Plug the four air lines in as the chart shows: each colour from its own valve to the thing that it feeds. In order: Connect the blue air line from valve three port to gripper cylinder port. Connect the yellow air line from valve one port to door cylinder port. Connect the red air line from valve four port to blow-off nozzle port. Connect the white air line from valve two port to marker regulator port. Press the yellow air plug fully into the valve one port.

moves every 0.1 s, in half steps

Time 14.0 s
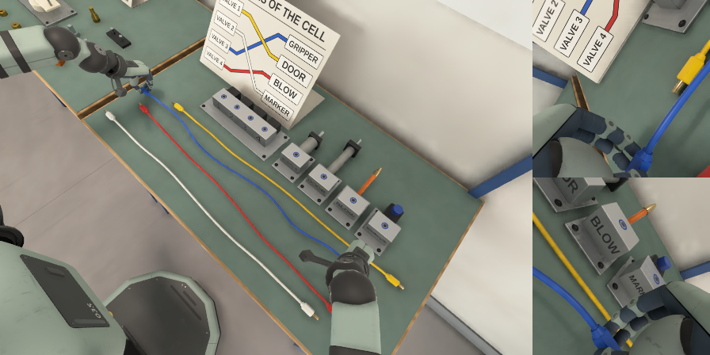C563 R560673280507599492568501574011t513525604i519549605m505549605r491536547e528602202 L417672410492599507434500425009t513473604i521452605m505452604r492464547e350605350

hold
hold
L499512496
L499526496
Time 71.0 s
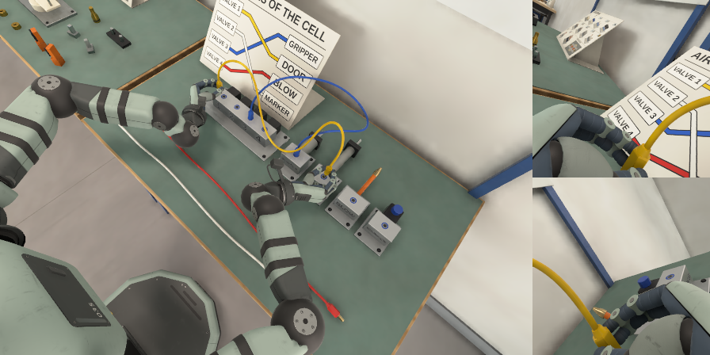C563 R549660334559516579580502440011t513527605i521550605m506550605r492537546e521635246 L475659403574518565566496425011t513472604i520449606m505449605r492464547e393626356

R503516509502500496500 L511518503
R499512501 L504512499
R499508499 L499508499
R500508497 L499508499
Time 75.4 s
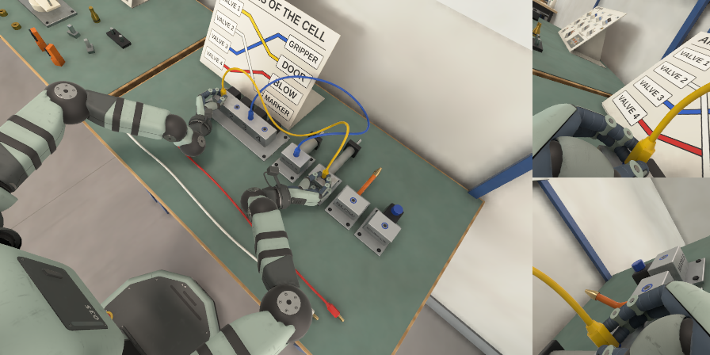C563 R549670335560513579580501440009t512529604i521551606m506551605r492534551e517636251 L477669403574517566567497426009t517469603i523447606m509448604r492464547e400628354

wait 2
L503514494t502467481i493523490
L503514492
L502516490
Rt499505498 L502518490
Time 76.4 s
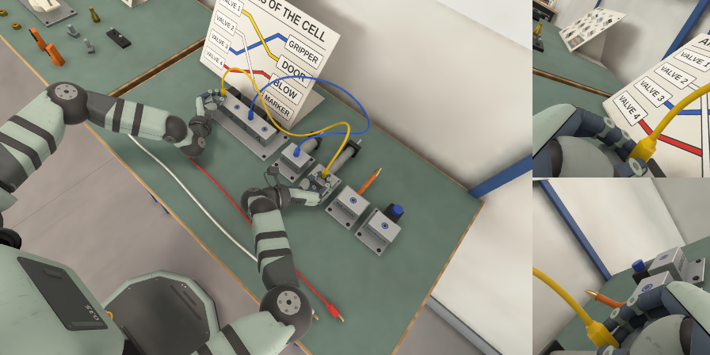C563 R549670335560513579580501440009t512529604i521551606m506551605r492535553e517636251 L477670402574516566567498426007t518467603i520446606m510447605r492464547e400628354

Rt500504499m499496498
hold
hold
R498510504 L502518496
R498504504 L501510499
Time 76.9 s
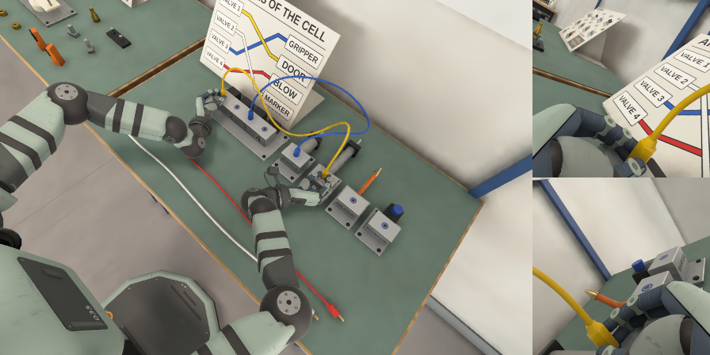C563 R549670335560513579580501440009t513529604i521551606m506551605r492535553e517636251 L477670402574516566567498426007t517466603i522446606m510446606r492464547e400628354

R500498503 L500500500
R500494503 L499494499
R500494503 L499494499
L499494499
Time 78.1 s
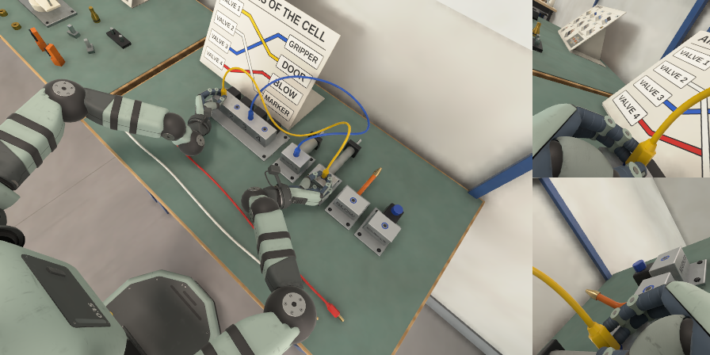C563 R549669335559515579580501440012t511527604i521552606m506552605r492535553e518636250 L477669402574518565566497425010t515469603i522446606m509446606r492464547e398627355

Rt500499500i500501500m500501500 Lm501499500
Rt500499500i500501500m500501500 Lt500500499i500499500m501499500
Rt500497500i500503500m500503500 Lt500502500i500497500m501497500
Rt501492500i500508499m500508500r500500501 Lt499508500i499494499m500493499r500501502
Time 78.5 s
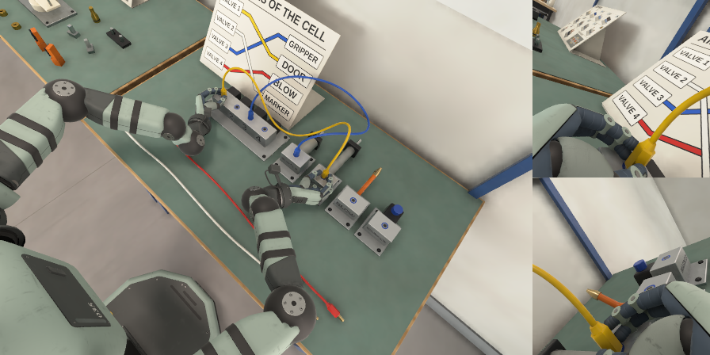C563 R549669336559515579580501440017t511525604i521555606m506554605r492535553e518636250 L477669403574518565566497425014t515470603i522444606m510444606r492464547e398627355

Rt501491500i500509499m500510500r500499502 Lt498513501i499492499m498493499r500501504
Rt501495500i499506499m500507500 Lt498510501i498496500m497496500r500501504
Ri499501500m500502500r500500502 Li499499500r500501505
Rm500499500r500500501 Li499501500m498500500r500501504
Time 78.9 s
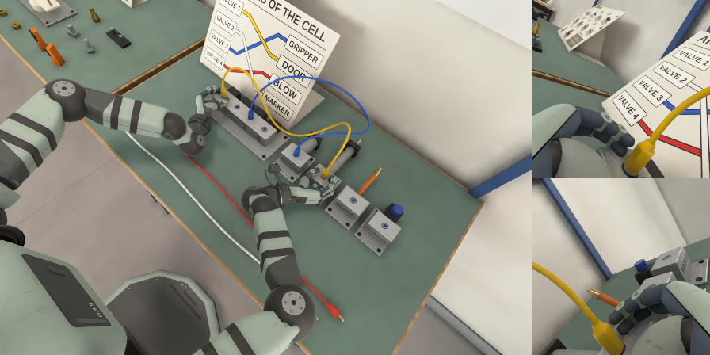C563 R549669336559515579580501440030t512518604i520561605m506562605r492534555e518636250 L477669403574518565566497425030t513481604i520438605m508438605r492465553e398627355

Lm498501500r500501503
Lm497501500r500501502
R499498499 L500500497
Lm497501500
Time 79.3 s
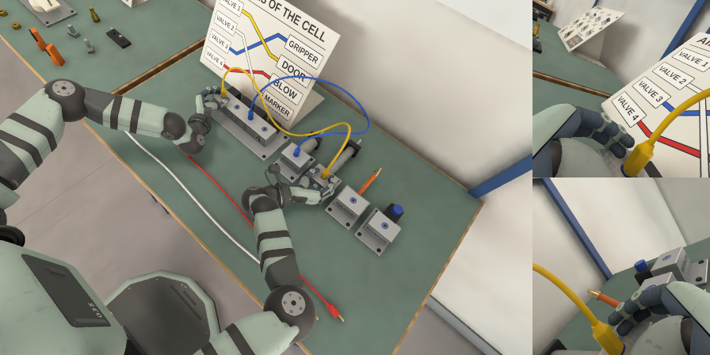C563 R549669336559515579580501440030t512518604i520561605m506561605r492534555e518636250 L477668403574518565566497425030t513482604i520439605m505439606r492466555e398627355

R497498497 L499502496
R492498488 L490504490
R486496480 L481502482m499502499
R481488471496494501500 L471494475496504507500
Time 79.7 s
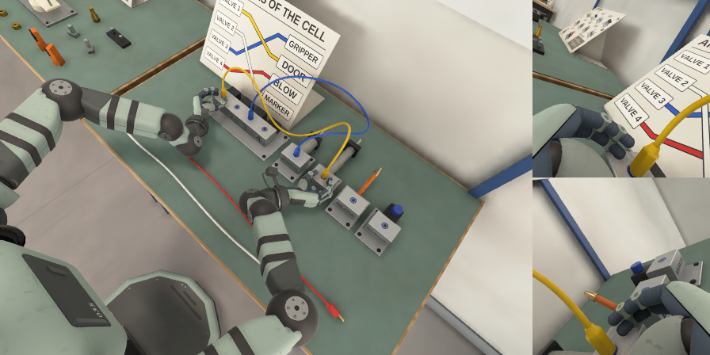C563 R547669333559515580580501441030t512518604i520561605m506561605r492534555e519636249 L474668401574518565566498425030t513482604i520439605m505439605r492466555e396628355

R478478465491488503500 L463482472494508514500
R484466454487482504500 L448466480495514521500
R493456446483476505500 L437454491496518528500m501500500
R504450444483472505500 L432450504493518531500m501499500
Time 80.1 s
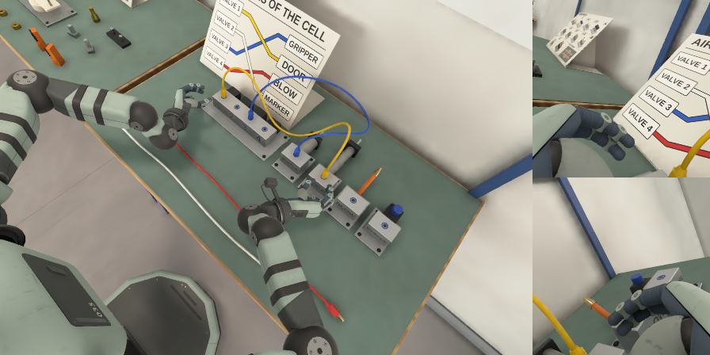C563 R544661324545526585589498454030t512518604i520561605m506561605r492534555e526634235 L463661397576534556557506418030t513482604i520439605m504440605r492466555e381625358

R513450447483470505500 L435452512492518532500
R517452448481472507500 L434454518493518534500
R517452451481472507500e512462417 L434454518495518532500
R516452450480472505500 L433454516493520531500
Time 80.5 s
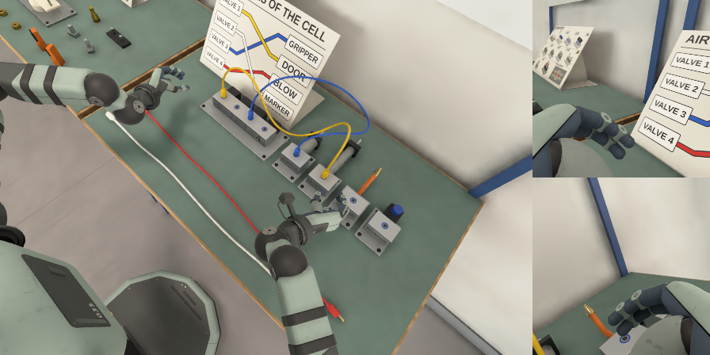C563 R547652313525539588596497474030t512518604i520561605m506561605r492534555e530627215 L449652401572554543543514411030t513482604i520439605m505439605r492466555e363616356

R516450450480472505500 L434456515493520531500
R514458445480474502500 L440464510499520528500
R513468441480474499500 L449476504505522526500
R509484434479478492500 L456490500511524523500
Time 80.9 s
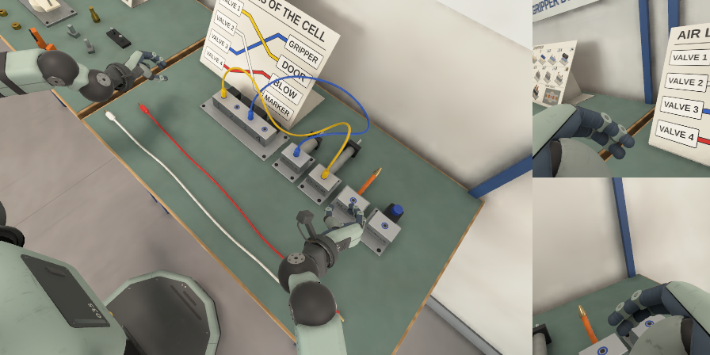C563 R550644301508553585600495494030t512518604i520561605m506561605r492534555e530619197 L436646402565568533525521406030t513482604i520439605m505439605r492466555e347613350

R505498427478482485500 L458498496515526522500
R502506424478482480500 L459502495518526522500
R501506422478482480500 L461502493518526519500
R501508422478484480500 L462502492518528519500
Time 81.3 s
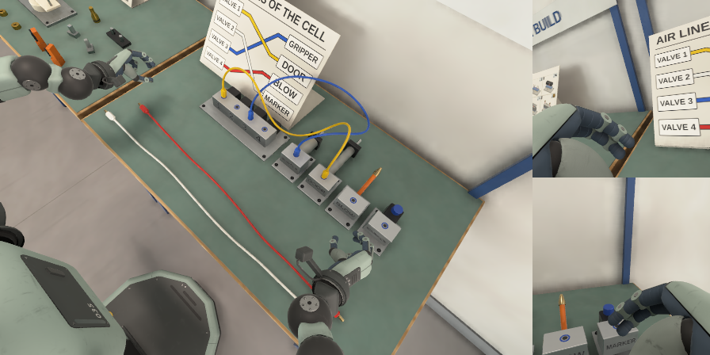C563 R551646284506565576598480509030t512518604i520561605m506561605r492534555e523619179 L428647401560574530502536407030t513482604i520439605m505439605r492466555e334618342

R502508424478484480500 L461502493518528519500
R502508424478482480500 L461502493516528520500
R502508424479482481500 L462504492516526520500
R501510422478482480500 L462506492518526519500
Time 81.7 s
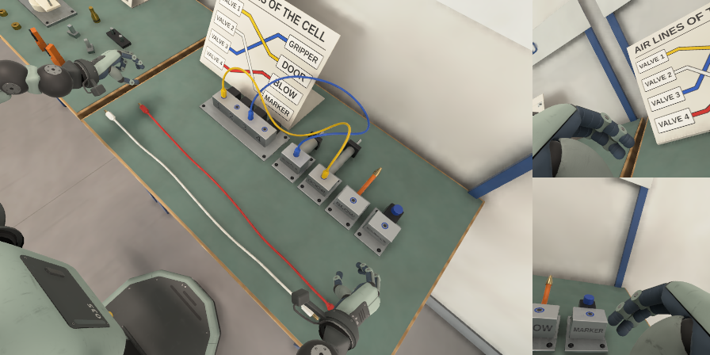C563 R551648268508575566592468525030t512518604i520561605m506561605r492534555e513620163 L419648400555579528478546414030t513482604i520439605m505439605r492466555e325623334

R498516425478482480500 L461514490518528519500
R495532431478484480500e445498447 L462532489518528522500
R492550436478484480500e445494456 L464548485518526522500
R490560440478482480500 L465558483518526519500
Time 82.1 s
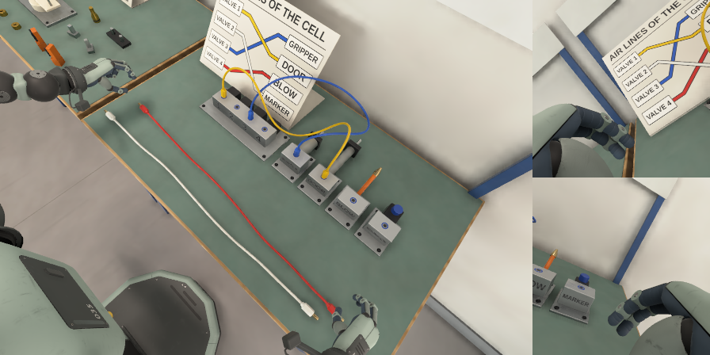C563 R550657253513583554582460542030t512518604i520561605m506561605r492534555e501620151 L411656397548583529454551427030t513482604i520439605m505439605r492466555e319626327

R489560442479482481500 L467558482516526517500
R490550452482486484500 L472548485512522516500
R492536466486490488500 L479534489510516513500
R496518482 L487518495
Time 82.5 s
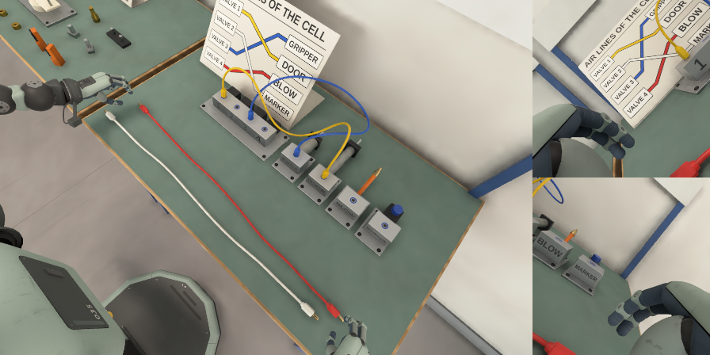C563 R549666244517587546573457554030t512518604i520561605m506561605r492534555e492620146 L406665395543585530439552440030t513482604i520439605m505439605r492466555e316628322

R497506494 L496506498501502501500
hold
hold
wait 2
R501504504493500501500 L504502499497500506500
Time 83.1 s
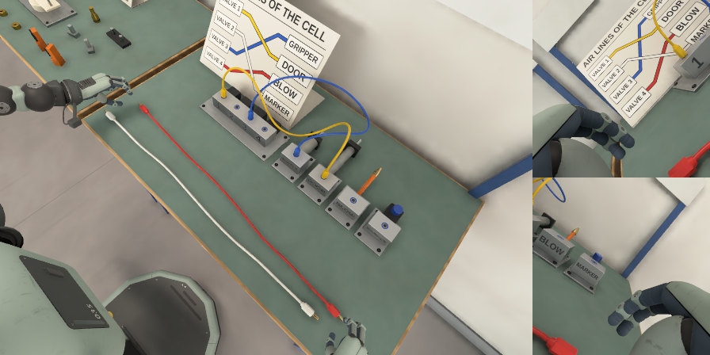C563 R549667244517587545573458554030t512518604i520561605m506561605r492534555e492620146 L406666395543585530439552440030t513482604i520439605m505439605r492466555e316628322

R503508511483498502500 L510506502494500514500
R504512518476498504500 L518512505489498524500
R506516521470498506500 L522514506486498529500
R506518524467498506500 L524514508486498532500
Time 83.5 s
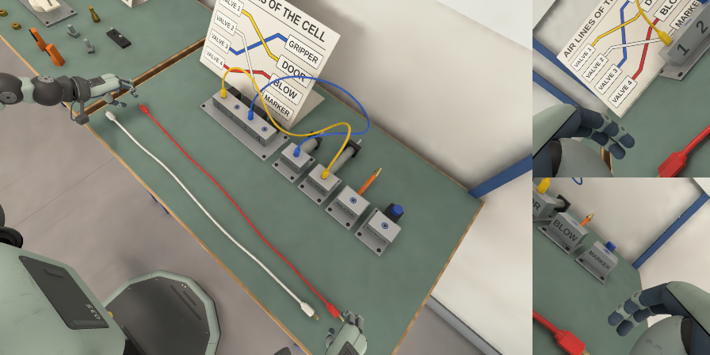C563 R549670247514594530573469561030t512518604i520561605m506561605r492534555e501620151 L409669395529593523432537436030t513482604i520439605m505439605r492466555e321625329

R506516524464500506500 L522516506486496532500
R506516524464500506500 L522516506486496532500
R505516523467498506500 L522516506486498532500
R504518521469498505500 L520516506486498529500
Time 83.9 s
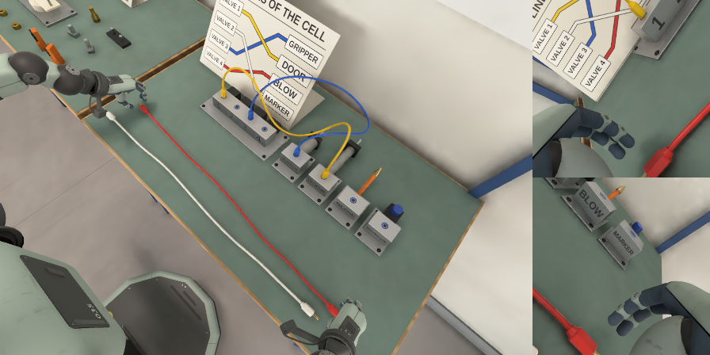C563 R551674251509599506573489567030t512518604i520561605m506561605r492534555e515620165 L413673397506599513428513432030t513482604i520439605m505439605r492466555e333620342

R504520518472498505500 L517518503488498525500
R500524511482500504500 L511524500494498517500
R498528504 L504528499497500508500
R497524497497500500500 L497524497
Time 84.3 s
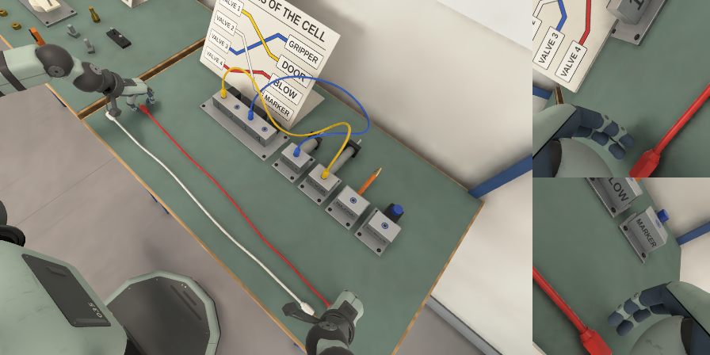C563 R551679254507599492573500568030t512518604i520561605m506561605r492534555e522621175 L416678398492599507428499431030t513482604i520439605m505439605r492466555e342617348

R497518497 L497516497
R499510499 L499510499
hold
hold
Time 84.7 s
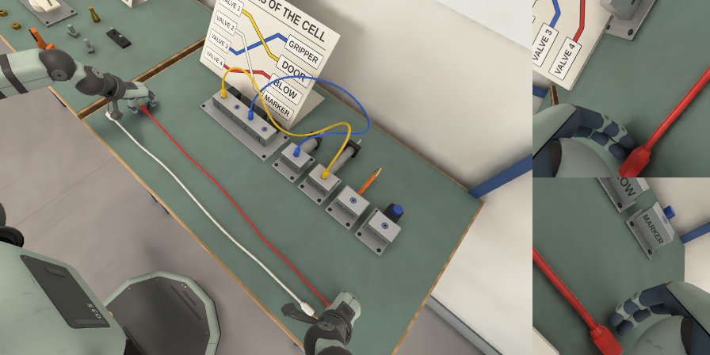C563 R551682254507599492573501568029t512518604i520560605m506561605r492534555e522622176 L416681398492599507428499431030t513482604i520440605m505439605r492466555e342618348

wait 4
R499502499
Ri500500501
hold
hold
R499500499i500501500
Ri500497500m500499500 Lt500499500i500501500m500501500
Rt500504500i500494499m500496500 Lt500496500i500504500m500504500
Rm500496500
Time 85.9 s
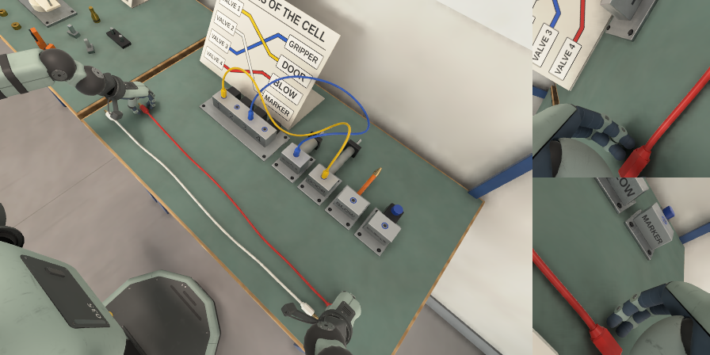C563 R551682254507599492573501568025t512520604i520557605m506559605r492534555e522622176 L416681398493599507428499431026t513480604i520441605m505442605r492466555e342618348

Ri500494499m500496500 Lt500496500i500505500m501504500
Rt500503500i500496500m500496500 Lt500497500i500505500m501504500
Rt500503500i500496500m500496500 Lt500497500i500505500m500504500
Rt500503500i500496500m500495500 Lt500497500i500506499m500504500
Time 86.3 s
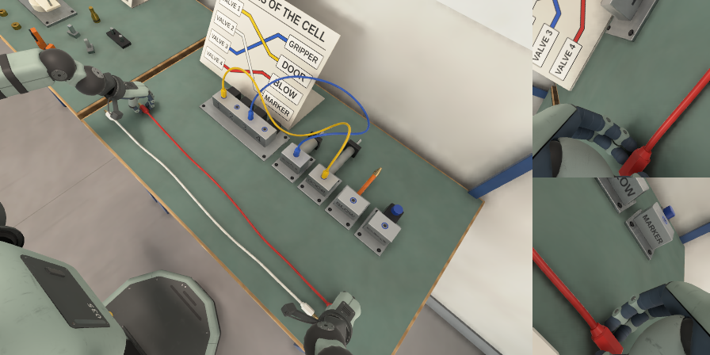C563 R551682254507599492573501568017t512524604i520553605m506554605r492534555e522622176 L416681398493599507428499431018t513476604i520444606m505446605r492466555e342618348

Rt500503500i500495500m500495500 Lt500497500i500507499m500504500
Rt500504500i500495500m500495500 Lt499497500i500506500m500504500
Rt501500500i500499500m500499500 Lt499500500i499500500m499500500
Rt501505499i499498499m499498499 Lt500496499i499501499m500501499r500500499
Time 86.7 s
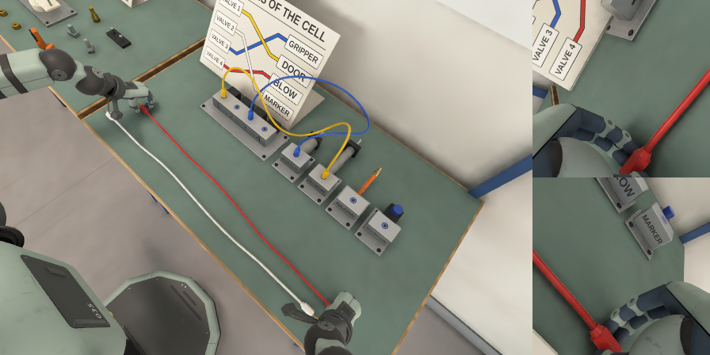C563 R551681254507599492573501568015t513524605i520551606m506551606r492534555e522622176 L416681398493599507428499431015t513475605i520448606m505448605r492466555e342618348

Rt501509497i499496498m499497498r500500497 Lt501491497i499503498m500503498r500500497
Lt501492498
Rt500509498i499495498m500495498 Li500504499m500504499r500500497
Rr500500498
